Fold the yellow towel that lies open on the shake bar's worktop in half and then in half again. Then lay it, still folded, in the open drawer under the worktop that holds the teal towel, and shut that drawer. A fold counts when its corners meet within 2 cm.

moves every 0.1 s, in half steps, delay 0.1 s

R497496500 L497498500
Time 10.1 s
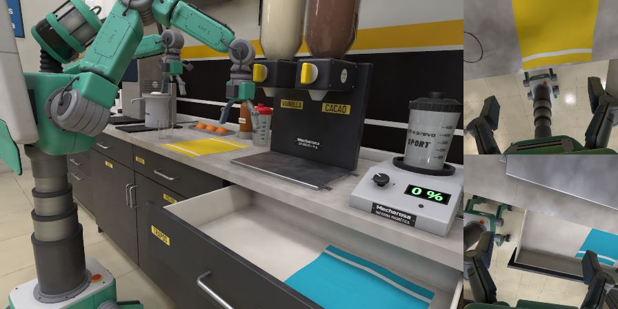C514 R508530463500600500575500434116e430443474 L438512552500600500575500434116e358476577

B497497498
B488490493
L496496495 B477481487
B467473481
B460467477
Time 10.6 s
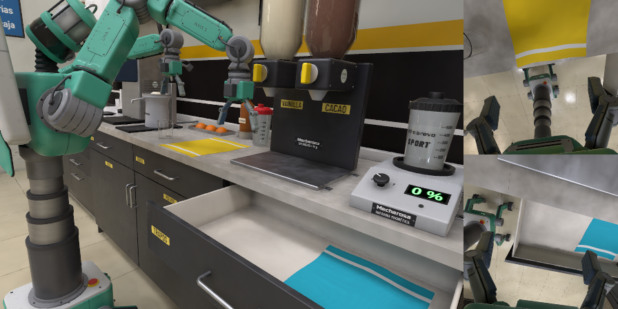C514 R506530447500600499573499431116e429443459 L439512539500600499573499431116e362476564

B455464475
B454464474
B457467475
B463472478
B471479483
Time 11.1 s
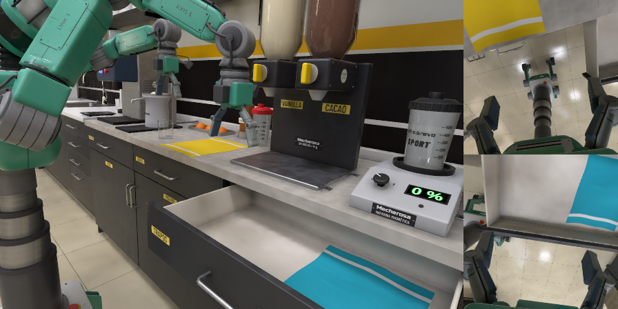C514 R502531400500600501566501425116e425443422 L444512497500600501566501425116e368476533

B482487490
hold
hold
hold
hold
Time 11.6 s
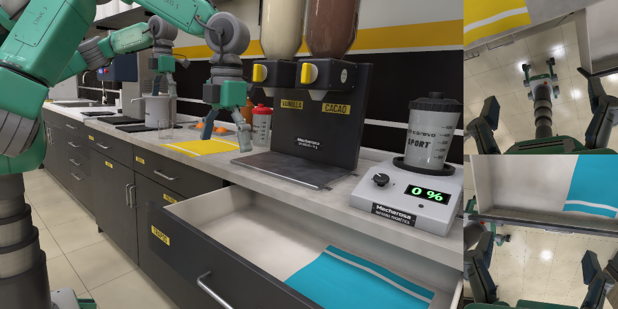C514 R499530395500600500565500424116e422443416 L443513493500600500565500424116e367476529

hold
hold
hold
hold
hold
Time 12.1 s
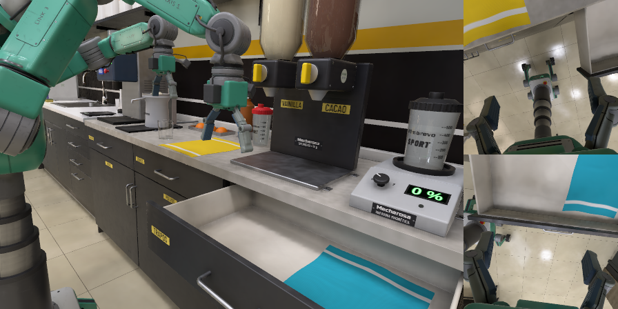C514 R500531393500600500565500424116e423443415 L444512492500600500565500424116e368476527

hold
R496496501500500500460 L496498501500500500460
R497496500500500500460 L497498500500500500460
R497496500500500500460 L497498500500500500460
hold
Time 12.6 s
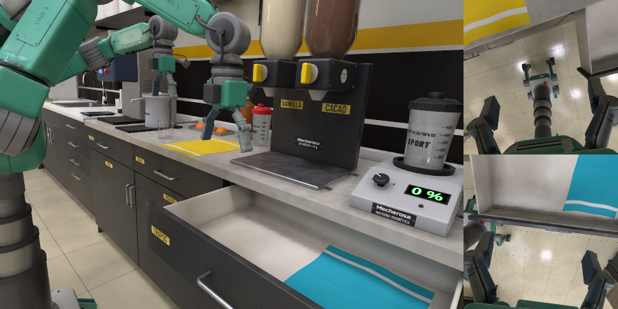C514 R499530393500600500565500424116e423443415 L444512492500600500565500424115e368476527

hold
R497496500500500500467 L496496501500500500476
hold
hold
hold
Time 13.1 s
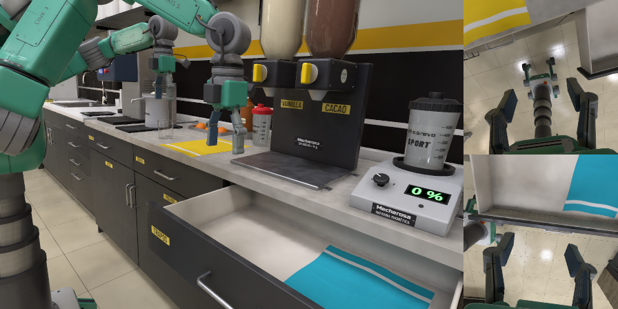C514 R499530393499600500565500424076e423443415 L444512492499600500565500424075e368476527

hold
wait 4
R496496501 L494496499
R494494499 L493496498
hold
hold
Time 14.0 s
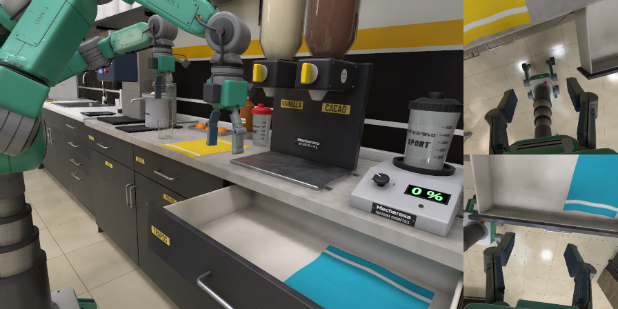C514 R499530393499600500565500424075e423443415 L443512492499600500565500424075e368476527

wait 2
L497496502500498497500
L502496506502496496500
L509496511505492491500
L516498518506488485500
L523496523508484481500
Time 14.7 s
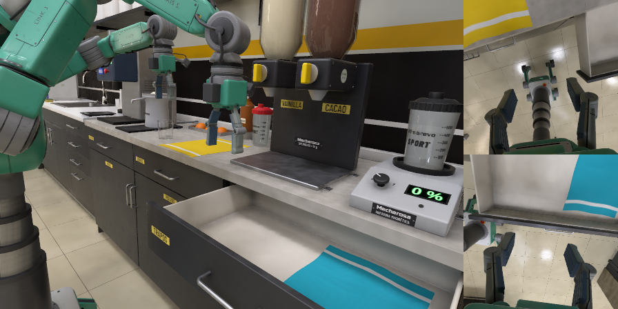C514 R499530393499600500565500424075e423443415 L445512493503600502567499426075e367475527

L529492530509480475500
L536488535511478469500
L541482539511476463500e490496513
L545478544511476459500e490498516
L547470547510476454500e485494517
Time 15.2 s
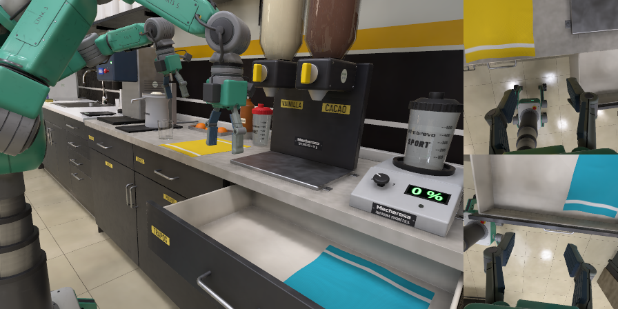C514 R499530393499600500565500424075e423443415 L456510502530594515579484441075e363473531

L550460547509478450500
L550450544507480444500
L548440541504486441500
L543432535502492438500
L537426524499500437500e470486524
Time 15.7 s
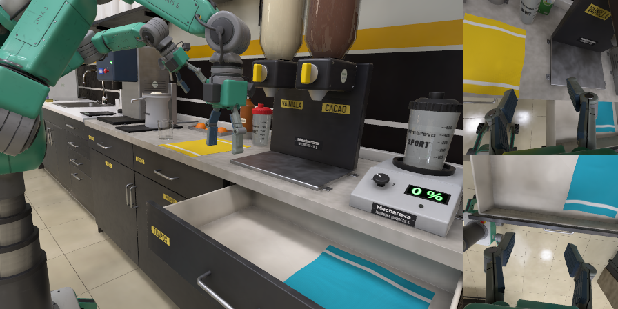C514 R499530393499600500565501424075e423443415 L470498514567569528572449454075e356469537

L530422509497508438500e467486523
L519424495497518441500e469490525
L509434483502528448500e469494525
L502448473506534457500e475498523
L495460465514538466500e482504522
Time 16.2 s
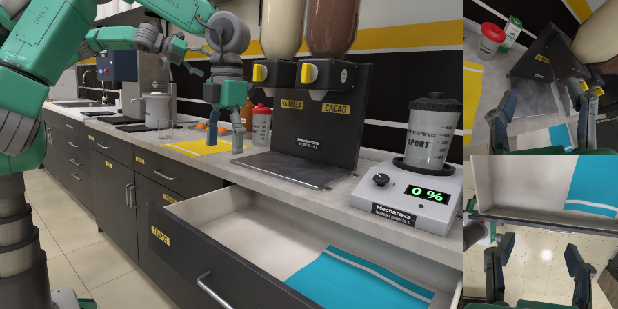C514 R499530393499600500565501424075e423443415 L477481515594530517534421449075e349466542

L491474459522540473500e487508523
L484492454528540478500e489512521
L477508452532542482500e491514520
L469522451534544488500e490516523
L462536451536544494500e490516523
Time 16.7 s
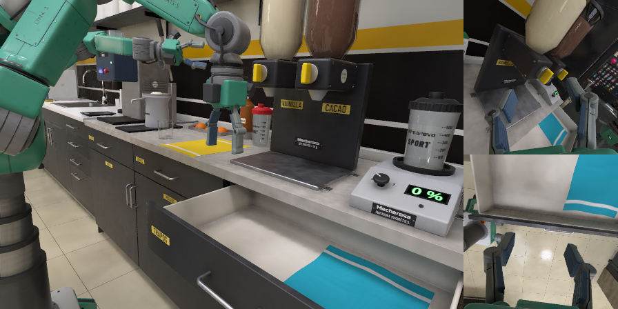C514 R499530393499600500565501424075e423443415 L474477503599506484493431428075e344467548

L454552455538544500500e489516521
L449568461541542506500e491516520
L446582471543540509500e491516520
L441592480544538511500e491514520
L435604495546534517500e488514520
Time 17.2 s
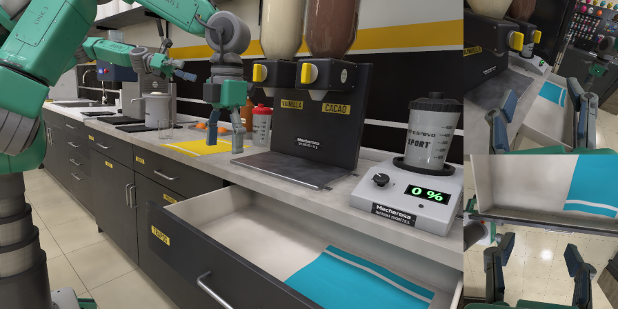C514 R499530393499600500565500424075e423443415 L461495491583522450460462417075e339470555

L435606511549530520500e489516519
L436606525550526521500e491516517
L439604538550520521500e491516517
L441600552550516521500e490516516
L442594562550512521500e491516515
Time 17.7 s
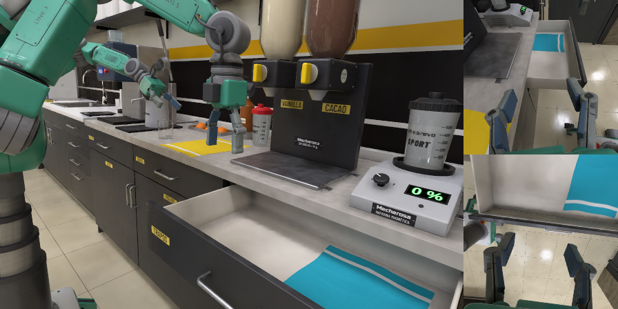C514 R499530393499600500565501424075e424443415 L444525497563560451443492418075e334473560

L446584571551510519500e491514515
L451572577549506517500e491512515
L455562582548502516500e492512512
L460552585547500511500e492512512
L463542583546498510500e493512511
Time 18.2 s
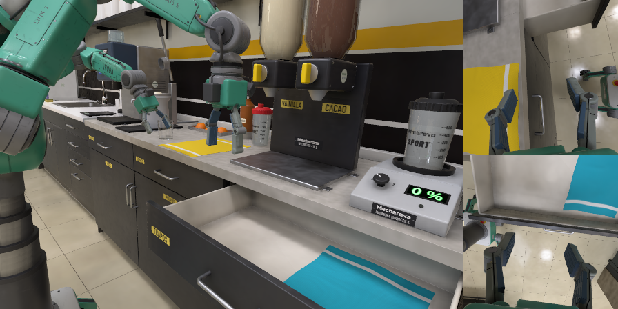C514 R499530393499600500565501424075e424443415 L431546518549585481438519424075e330476564

L469530580543496509500e493508508
L471522576541494506500e495510507
L475512571538494503500e493508508
L480506565534494501500e495508507
L483502559530494499500e497508505
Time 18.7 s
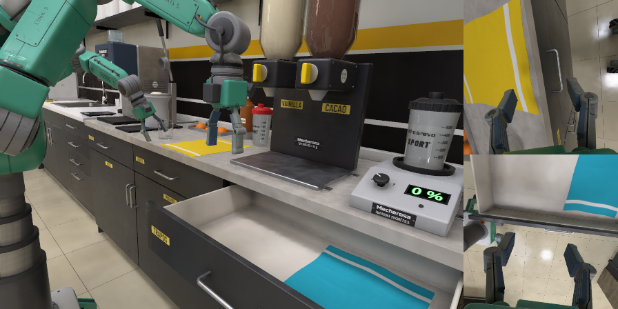C514 R499530393499600500565501424075e424443415 L424554537544589513439541432075e328478566

L485498552527494499500e497508505
L486494544524496499500e498506504
L489494537520496499500e501508504
L491492530517496499500e501508504
L493494523513496497500
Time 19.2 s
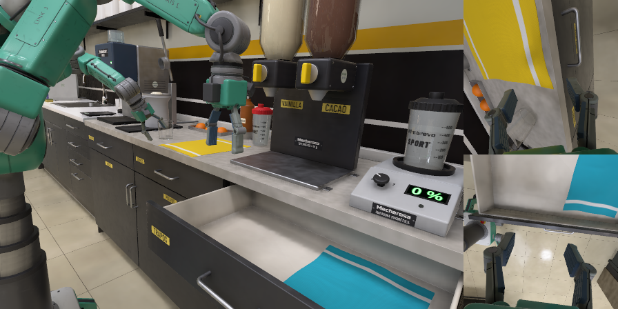C514 R499530393499600500565500424075e424443415 L421553552544582537442557442075e326480568

L492494516509498498500
R497496500 L495494509507498499500
hold
hold
hold
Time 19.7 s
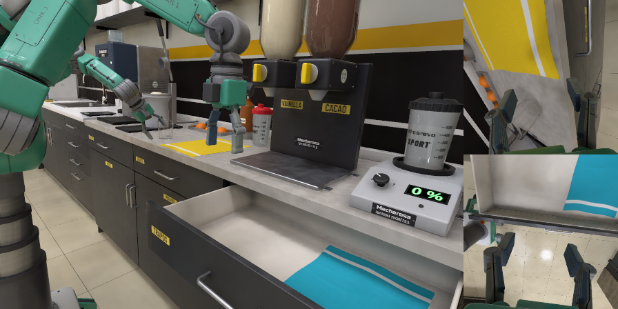C514 R499530393499600500565500424075e424443415 L420553555544579544444562445075e326480567

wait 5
R494500502
R488510504498498504500
R481520508495494509500e513504500
R474530513491490515500e516504498
R467536516489488519500e519508498
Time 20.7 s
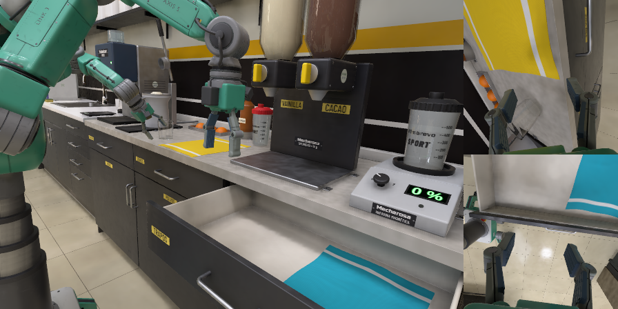C514 R496534395495600497567502426075e425443415 L420553555544579543444562445075e326479567

R458544518487486523500e522510498
R452548520484482525500e524512499
R446550522483478526500e527512499
R443550522480474526500e529514498
R442548523479470525500e530514496
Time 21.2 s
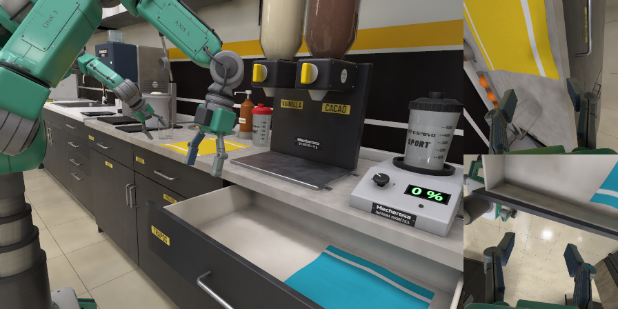C514 R486546400476596483576507436075e429445414 L420553555544579543444562445075e326479567

R443544525477464523500e532516495
R447540527478458520500e532516495
R451536529480454516500e532518495
R456532535483452511500e532516492
R464528541488448504500e531516491 L499496498
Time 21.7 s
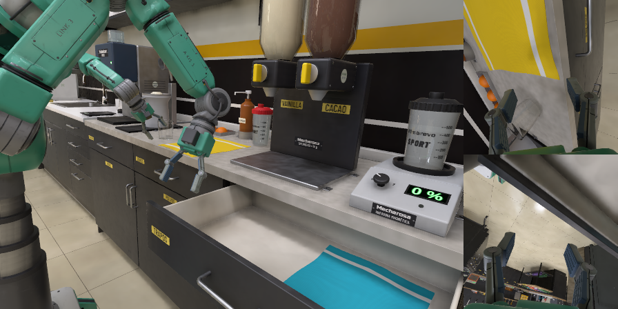C514 R472558407470583453593514465075e436448412 L420553555544579543444562445075e326479567

R473522552494446499500e531518491
R478518563499444496500e530518489
R482512573504442489500e530518489
R483506585513444484500e528516488
R483500598522446483500e528516488
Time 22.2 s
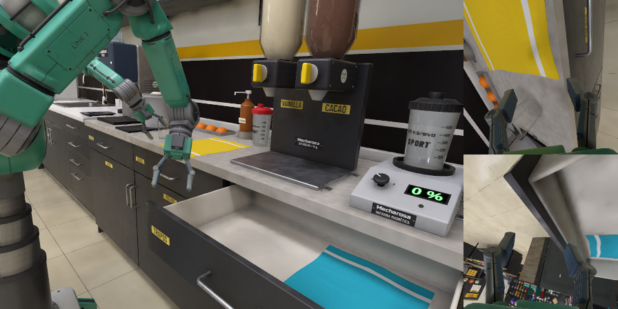C514 R465565423501580440598510515075e443452410 L420553555544579543444562445075e326479567

R485496614529448482500e529522492
R491494637536450481500e534532501
R496496659543452484500e540542515
R497496671546458487500e541552523
R493490669548464490500e541558526
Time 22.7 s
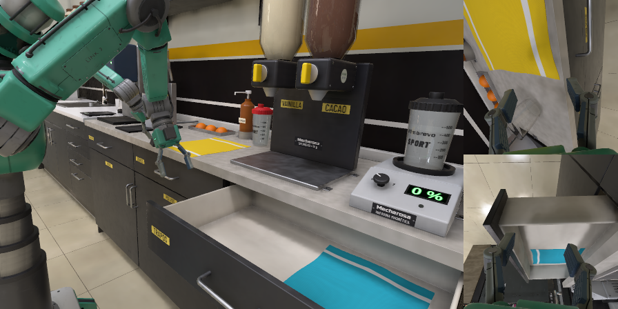C514 R462565457538589474580483558075e451459409 L420553555544579544444562445075e326479567

R491482656548470493500e537556524
R491474640545476495500e533554522
R492470621540482496500e531552519
R491468601536486497500e525548516
R493470582532488498500e520540512
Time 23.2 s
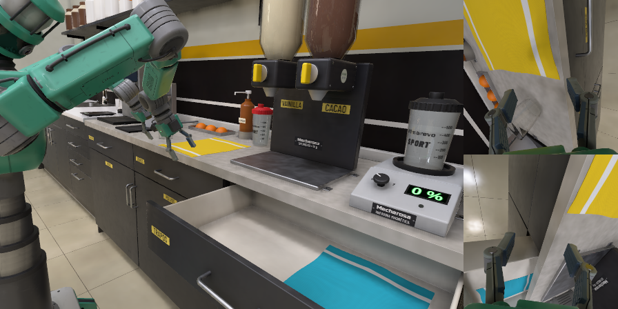C514 R460559498545587521562453563075e460472416 L420553555544579543444562445075e326479567

R497472564526490497500e517534509
R500476546520494497500e513526507
R500484528514496499500e509520505
R498492514e505514503 L499498498
hold
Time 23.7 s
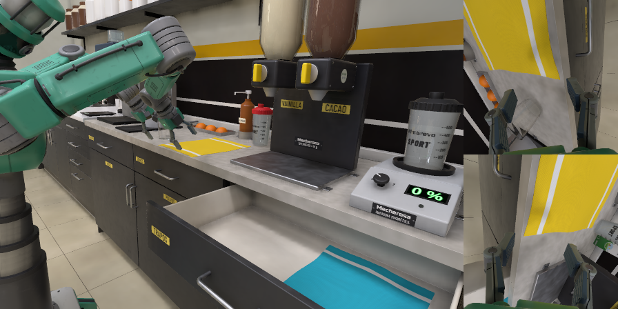C514 R459553515544579543556439556075e464480418 L420553555544579543444562445075e326479567

hold
hold
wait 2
R502498496
R503498495
hold
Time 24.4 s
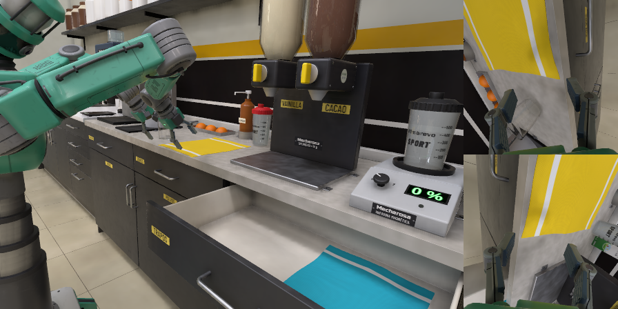C514 R459553515544579543556439556075e464480418 L420553555544579543444562445075e326479567

hold
R499500498 L499500498
R500522497 L500522497
R502546496 L502548496e520530509
R505562496 L503562498e524540511
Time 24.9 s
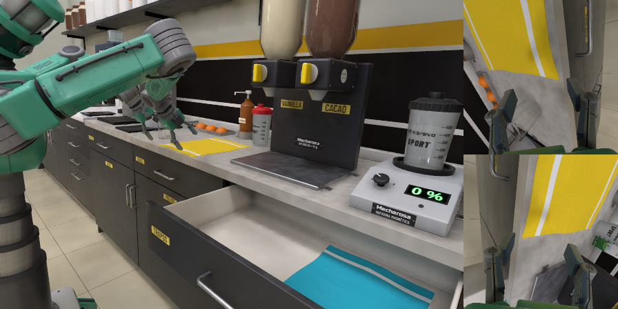C514 R460556515544579543556439556075e465482419 L420556555544579543444562445075e328482568

R505564496501498502500 L502562499e525540509
R502556496 L500556497
R502544496 L502546496
R500536497e506530511 L500534497
R499524498503500498460 L498524497500498497460
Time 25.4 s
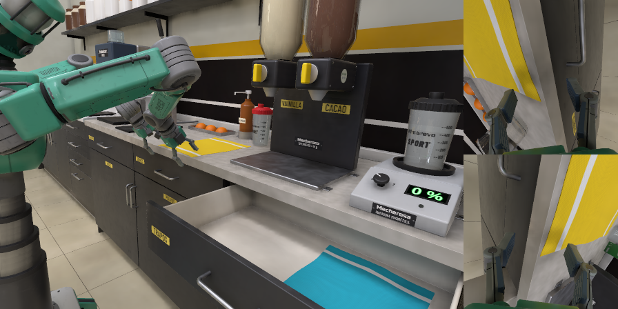C514 R461571515543579543556439556075e467489421 L421571555544579544444562445075e332489569

R499506496508500491460 L496506495507498492460
R498490497514500486460 L495490494514500486460
R493486491518500484500 L491484489518500484500
R489488486518500484460 L487488487518500484460
R486496483515500483462 L486496486516500485460
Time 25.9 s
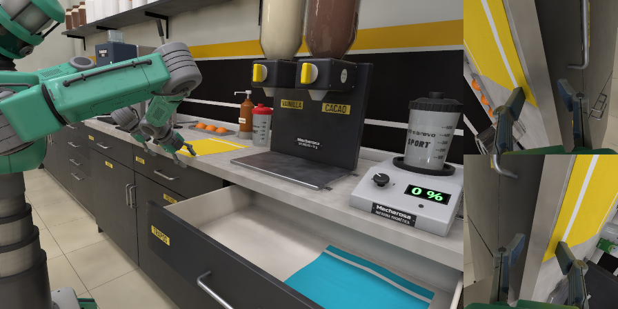C514 R461572514550570551550428549038e467491422 L420572554550570550451571450040e334491569

R489500486513500484500 L487500487514500486500
R491500489514500486500e505520506 L490498490516500485500e511518501
R499486498518500484500e505520506 L497488500518500484500e513518500
R498486497511500488500 L498486497511500488500
hold
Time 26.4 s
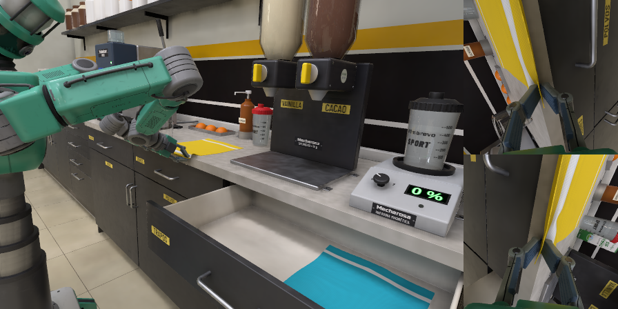C514 R458569512560551561536414536003e468494422 L418569552561551561464586464003e336493569

R498496497502500499500
hold
hold
L499496498
hold
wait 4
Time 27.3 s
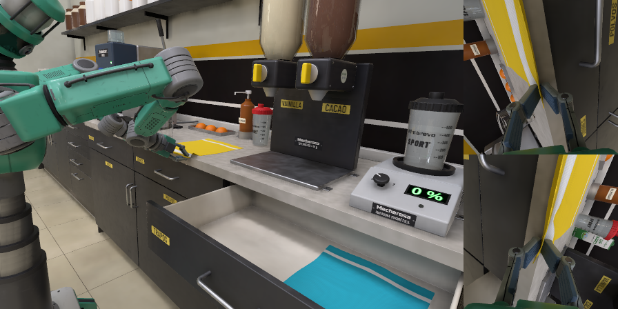C514 R458569512561550562535413535003e468494423 L418569552561550561465586464003e336493569

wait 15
R498466497498500501500 L498466497
R496434495 L496434495498500501500
R494410492498500504500 L495410494497498502500e465448495
R494404492497500505500 L493402495497498505500e458446492
R498400497495502504500 L496400495497500505500
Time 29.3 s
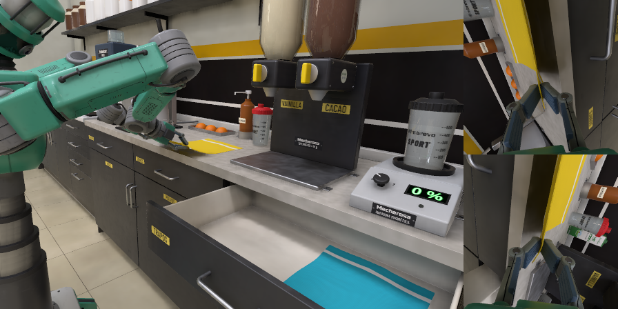C514 R457555511560552561537415537003e466486418 L417555551560552560464585463003e332486568

R499398498497500502500e485448466 L498398497497500502500
R500396497497500502500e486454463 L499398498497500502500
R500398497495500504500e483456465 L500398497497500502500
R500400497e481458469 L499398498498500504500
R500398497497500502500e482462471 L499398498498500504500
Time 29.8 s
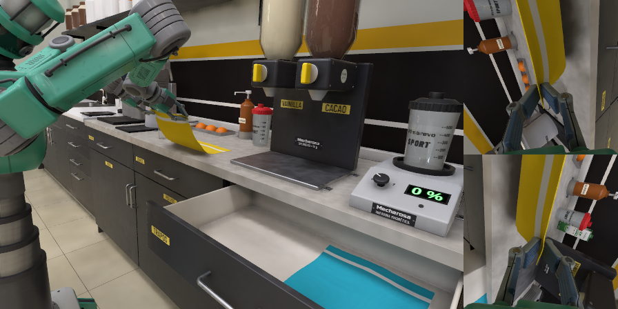C514 R457525511558556559540417540003e461468406 L417525551558556558460583460003e317469563

R498398497e482466474 L499398498
R498398497e481468479 L499398498
R500398497e482472481 L499398498
R502400499e482476486 L501400502
R513416510e486486498 L512416511500500500500
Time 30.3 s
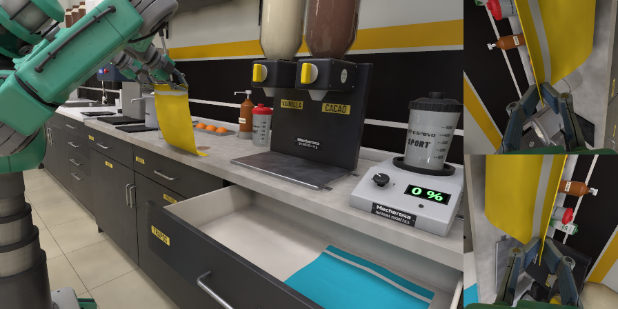C514 R457501511557558558540418541003e456460400 L417501551558557558459582459003e311461559

R527442524 L525440526
R542492540 L542490540
R552536553 L552536553e539530517
R560550560 L560552560e546538522
R561546561 L562546563e548538518
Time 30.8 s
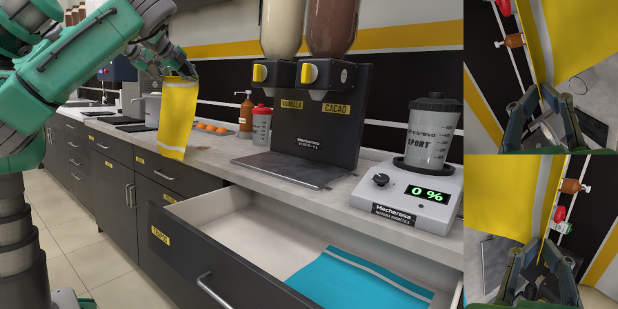C514 R469498522557558558541419541003e456463408 L429498563557558558459581459003e317464559

R561538561 L561538561e548536513
R561536561 L560536560e551538510
R560540560 L560542560
R558550556e508556558 L559552558
R554562552e508562555 L552560553
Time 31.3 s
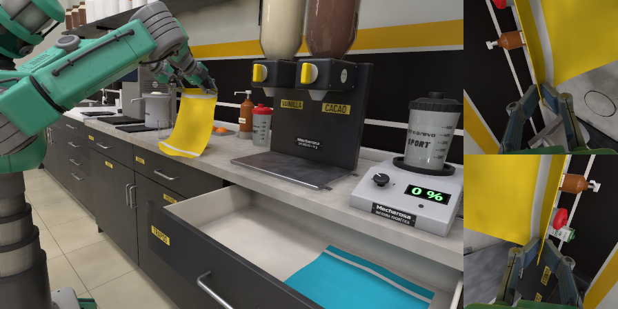C514 R484508538557558558541419541003e457472420 L444508578557558558459581459003e328471561

R548570548e504564553 L547568547
R545572544e499564554 L545572544
R544572542e495568555 L544574542
R541570539e491568553 L541570539
R537566537e487570551 L539566536
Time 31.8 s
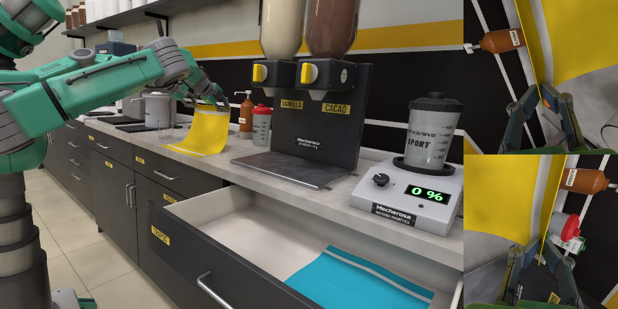C514 R498527552557558558541419541003e458487434 L457527592557558558459581459003e340483562

R532554531 L532556531
R522544521 L522546521
R495534491500500500500 L496534488500500500500
R466526458500500503500 L468526459497500502500e484504512
R450522437498500504500 L450520440497500502500e472496517
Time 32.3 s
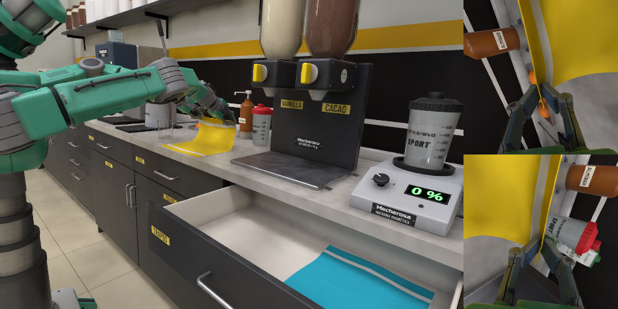C514 R501541554557558558541419541003e458496439 L461541595557559557459581458003e345491563

R445526434494500505500 L447526433497500505500e474492513
R445532434494500505500e525486460 L445532434495500507500e476492511
R446534435495500507500e523490461 L446534435495500507500e480496511
R445534437495500507500e518492465 L446534435495500507500e482500509
R445534437494500505500e515494470 L448532437495500507500e486500508
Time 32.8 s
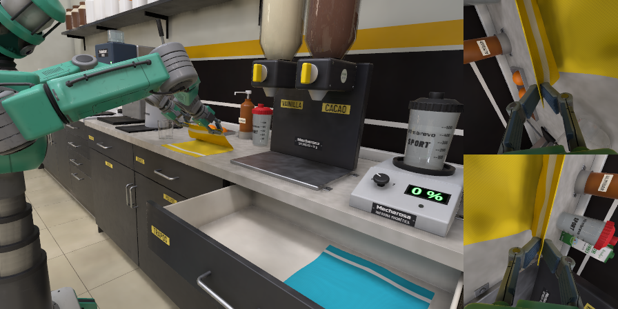C514 R488548539555562556544422544003e464491428 L447549579555562555456578456003e338489566

R448532441494500505500e513498474 L448530441495500504500e489502506
R455528446e511500481 L453528448495500504500e492504506
R462524456495502504500e509502485 L462526456497500505500
R468518466 L470520465
R482510481497500502500 L482512481497498502500
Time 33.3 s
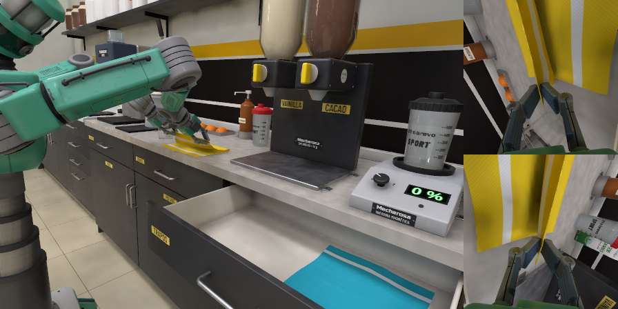C514 R475557525553566553547425547003e467489420 L435557565553566553453575453003e334488568

hold
hold
R499498498
L498496497
hold
L499496498
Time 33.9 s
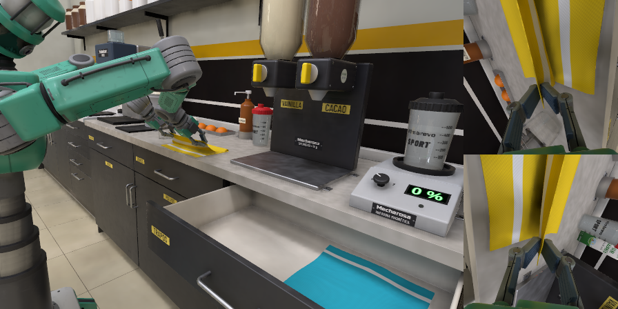C514 R475557524552567553547426547003e467489419 L434558564552567552453574452003e334488568

R497498500
hold
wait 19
R498498497 L498498497
R493508491 L491508489
R489518483 L485518481
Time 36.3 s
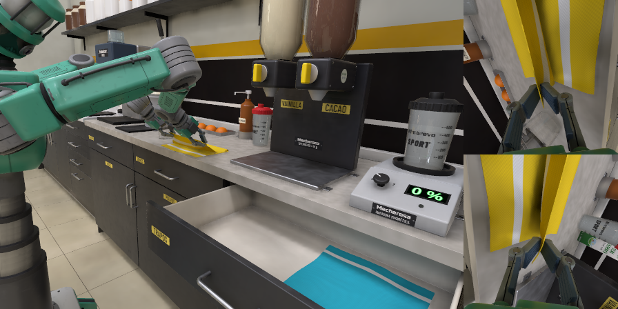C514 R474558524552567553547426547003e467489420 L434558564552567552453574452003e334488568

R488522482 L484522480
R489520483 L487520480
R490518487 L486518483
R491512489500500500511 L490512487500500500511
R493502491 L493502491
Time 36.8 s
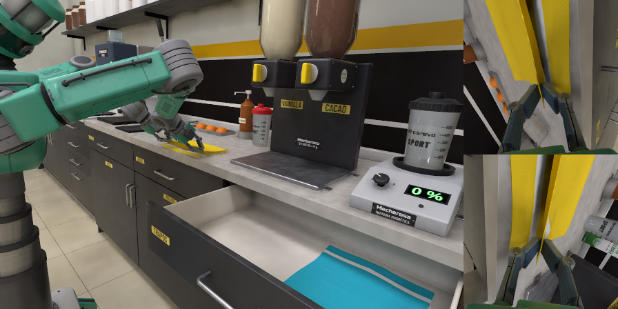C514 R471564520552567553547426547003e468491419 L430564559552567552453574452003e335490568

R494494492 L494494492
R496492495
hold
hold
R500498497 L496496501
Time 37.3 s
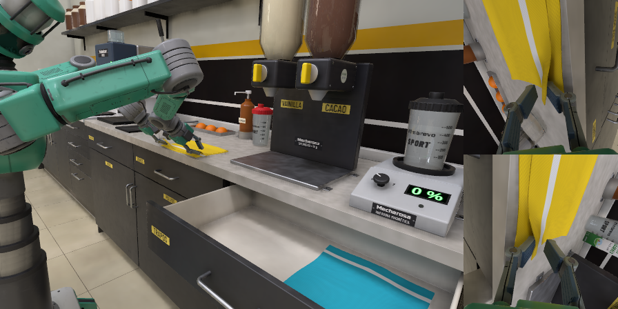C514 R471564519553567553547425547014e468490419 L429564558552567552453574452014e335490568

R509496485 L485496510
R519496472e516508472 L472496520e471508515
R523496461 L463496521e462508520
R519496457 L458494515e460502517
R499488457 L459488497e469496509
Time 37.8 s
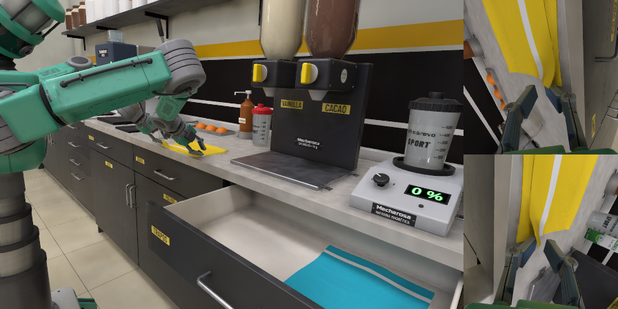C514 R475564513552567553547426547014e472490411 L423564562552567552453574452014e327490572

R478486459 L459486477e480492503
R467484462 L463484466e488492502
R467486465 L467484468501500502500
R480490478 L481490479
L493496491
